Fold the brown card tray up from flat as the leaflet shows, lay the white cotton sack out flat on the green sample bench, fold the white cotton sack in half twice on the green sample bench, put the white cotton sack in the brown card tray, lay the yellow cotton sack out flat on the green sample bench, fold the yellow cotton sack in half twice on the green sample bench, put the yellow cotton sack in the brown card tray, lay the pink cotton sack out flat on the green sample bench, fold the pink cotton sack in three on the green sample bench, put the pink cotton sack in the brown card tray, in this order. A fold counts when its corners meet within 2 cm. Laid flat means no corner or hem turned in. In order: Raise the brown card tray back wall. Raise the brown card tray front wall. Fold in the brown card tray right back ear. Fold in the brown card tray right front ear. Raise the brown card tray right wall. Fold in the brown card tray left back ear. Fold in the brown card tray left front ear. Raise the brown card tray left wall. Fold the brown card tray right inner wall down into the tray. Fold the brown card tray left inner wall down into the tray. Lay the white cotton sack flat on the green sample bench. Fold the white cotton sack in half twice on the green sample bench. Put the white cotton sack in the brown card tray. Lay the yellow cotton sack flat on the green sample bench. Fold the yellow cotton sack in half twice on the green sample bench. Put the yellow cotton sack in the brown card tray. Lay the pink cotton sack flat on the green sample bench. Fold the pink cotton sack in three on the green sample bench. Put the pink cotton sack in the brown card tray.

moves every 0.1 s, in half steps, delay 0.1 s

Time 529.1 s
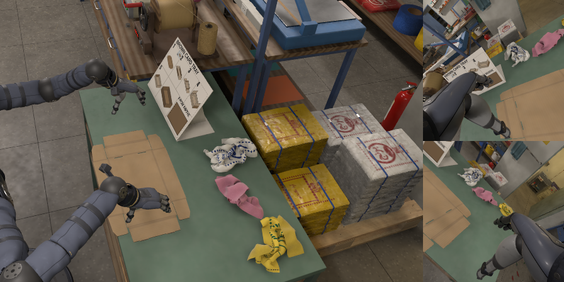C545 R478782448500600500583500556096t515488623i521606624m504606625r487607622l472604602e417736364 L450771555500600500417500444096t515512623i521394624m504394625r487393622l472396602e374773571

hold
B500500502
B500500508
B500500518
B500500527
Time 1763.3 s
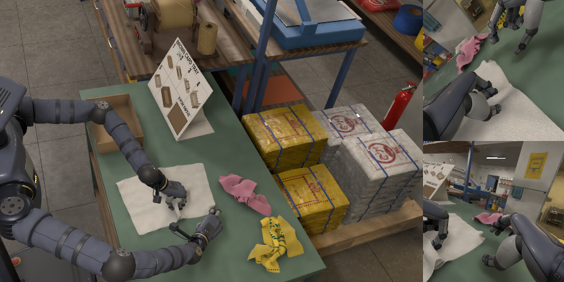C545 R530840483500575566565450557050t515515624i524579625m506580625r490540566l479539560e464775397 L501851502502600495402501478004t515465625i523445625m506448626r490460566l478461560e424784559

Lt500492499i500505499
Lt500496499i500506499m500502499
Lt501489497i499503499m499505498
Lt501481494i498506498m499508496r500500498l501499498
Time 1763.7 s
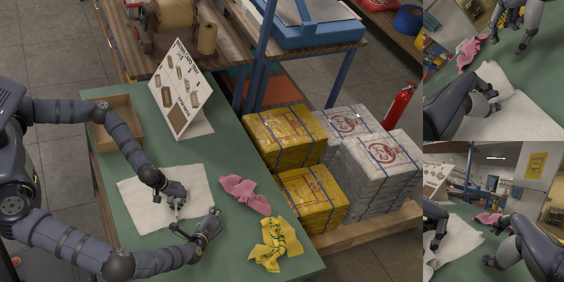C545 R530840483500575566565450557050t515515624i524579625m506580625r490540566l479539560e464775397 L501850502503600495402501478000t515464626i524449626m507450626r490460566l478461560e424784559

L498506501t502473490i497509496m498512494r500500497
L498502501496500500500t503471488i497511495m498513492r500500497l501499497
L496488502487500497500t503471488r500500497
L496472505478502496500r500500497l500500498
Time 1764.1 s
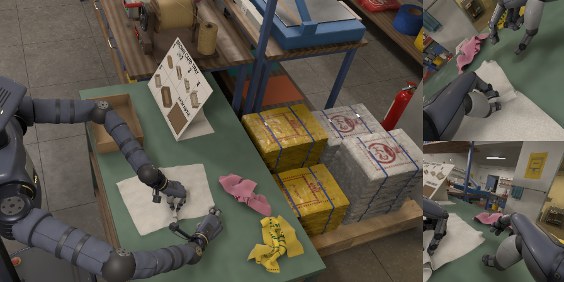C545 R531840483500575566565450557050t515515624i524579625m506580625r490540566l479539560e464775397 L501850502503600494402501478000t515463626i524449626m509450626r490460563l479460557e424784559

L494458505470504495500r500500497l500500498
L490452507468504494500r500500497l500500498
L491458505470502495500l500499498
L495470503478502496500r500499497l500499498
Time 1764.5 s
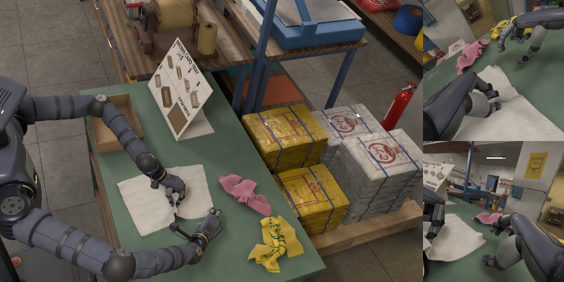C545 R531840483500575566565450557050t515515624i524579625m506580625r490540566l479539560e464775397 L500842502506597475402501480000t516463626i524449626m509450626r490460560l479460555e419785570

L498482501486502498500l500499498
L498492501l500499498
L498498501497500499500r499499499
Ll500499499
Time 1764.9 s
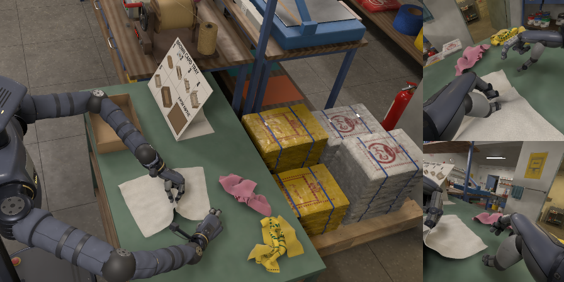C545 R531840483500575566565450557050t515515624i524579625m506580625r490540566l479539560e464775397 L499838502507593464402500481000t516463626i524449626m509450626r490459557l478459552e417785575

L500500500r500499499
Lr500499499
hold
hold
L499506498505500502500r500499500e509488491
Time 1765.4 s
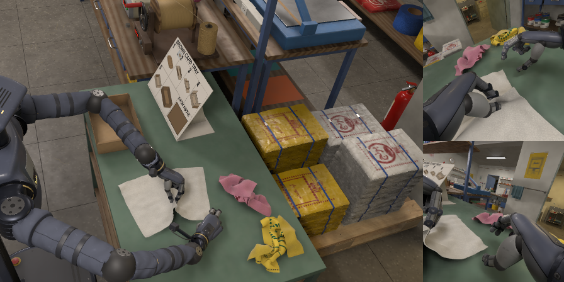C545 R531840483500575566565450557050t515515624i524579625m506580625r490540566l479539560e464775397 L499838502508593463402500481000t516463626i524449626m509450626r490458556l478458551e416786575

L501514497513500503500e515488481
L501518497517500503500
L502520499520500503500
L502512499514500502500
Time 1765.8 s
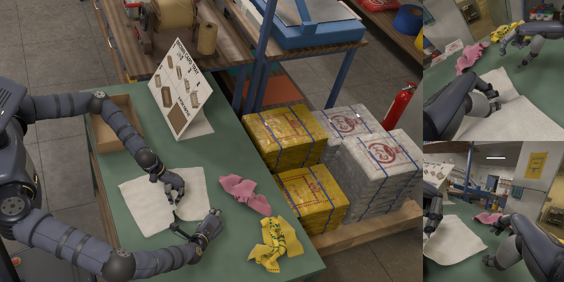C545 R531840483500575566565450557050t515515624i524579625m506580625r490540566l479539560e464775397 L499841502506596472402500481000t516463626i524449626m509450626r490457556l478458551e418784572

hold
hold
hold
Lt502472489m496513493
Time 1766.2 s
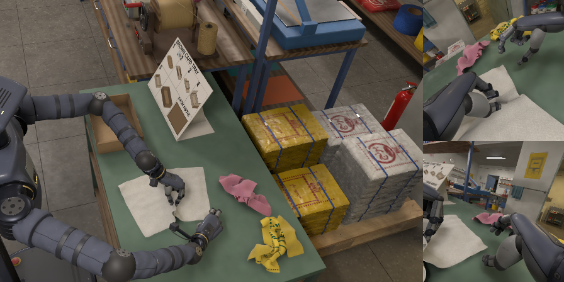C545 R531840483500575566565450557050t515515624i524579625m506580625r490540566l479539560e464775397 L500842502505597476402501481000t516463626i524449626m509450626r490457556l478458551e420783570

Lt501483493i498503498m497504496r500501502l501501502
Lt500502498i500489500m499490499r500503506
Lt499515499i500480501m499481500r500502508l501502507
Lt500518500i500481500m499479500r500501507
Lm499487500l500501504
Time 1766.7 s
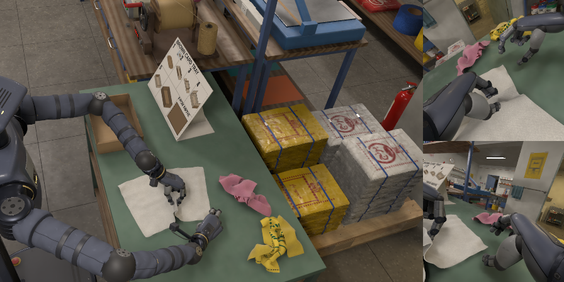C545 R531840483500575566565450557050t515515624i524579625m506580625r490540566l479539560e464775397 L500842502505597476402501481010t515465624i524440626m507441625r490459561l479459554e420783570

Lt500505499i500496499r500500502l500501502
Lt500501500
hold
hold
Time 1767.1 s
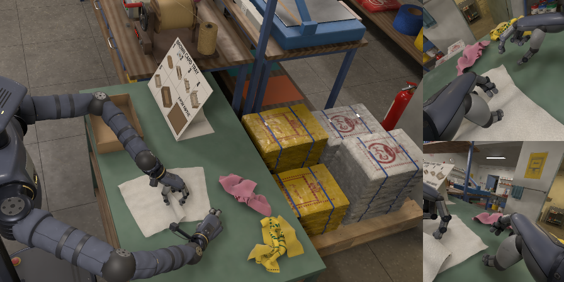C545 R531840483500575566565450557050t515515624i524579625m506580625r490540566l479539560e464775397 L500842502505597476402501481036t515478624i524428625m506428625r490459566l479461559e420783570

hold
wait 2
L498496501
L496486500501504502500
L487456502503512501500
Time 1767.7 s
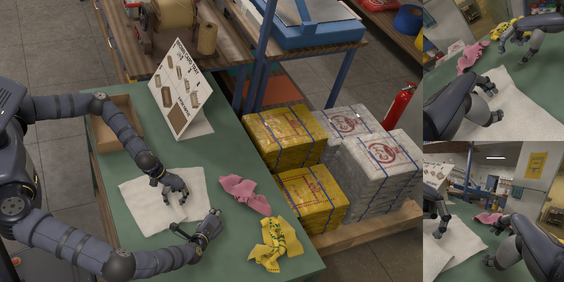C545 R531840483500575566565450557050t515515624i524579625m506580625r490540566l479539560e464775397 L499841502505597476402501481036t515479625i524428625m506428625r490459566l479461559e420783570

L479434502507522501500
L469444496509532500500
L459468485509538500500e490472521
L452498475511542499500e492484515
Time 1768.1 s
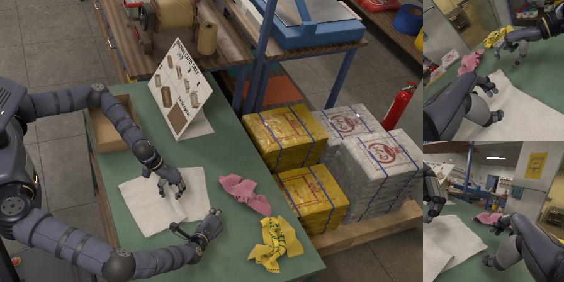C545 R531840483500575566565450557050t515515624i524579625m506580625r490540566l479539560e464775397 L494831502501598481400501500036t515479625i524428625m506428625r490459566l479461559e418777574

L450518467511546499500e494496510
L446528465511548499500e497506504
L450524467510544497500e500502500
L460520473508536498500
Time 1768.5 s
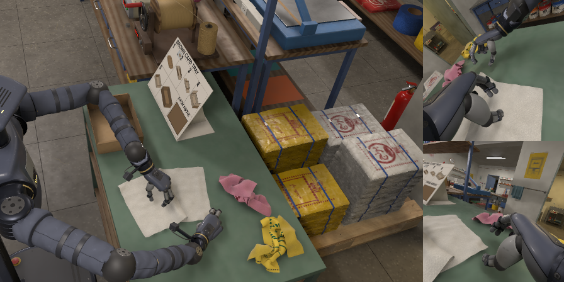C545 R531840483500575566565450557050t515515624i524579625m506580625r490540566l479539560e464775397 L482834495497599490406501534036t515479625i524428625m506428625r490459566l479461559e417775576

L470512481506526499500
L484506490
L494502496500504500500
L500500500
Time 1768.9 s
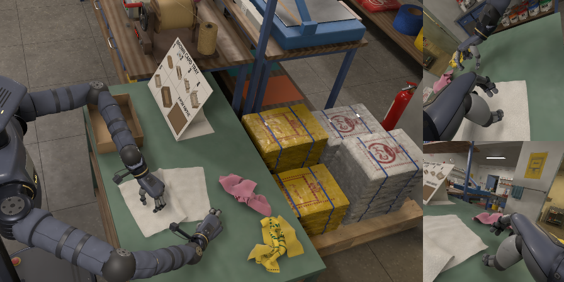C545 R531840483500575566565450557050t515515624i524579625m506580625r490540566l479539560e464775397 L477836492497600494412500548036t515479625i524428625m506428625r490459566l479461559e417775576

hold
hold
R502500504
R504500512496502497500
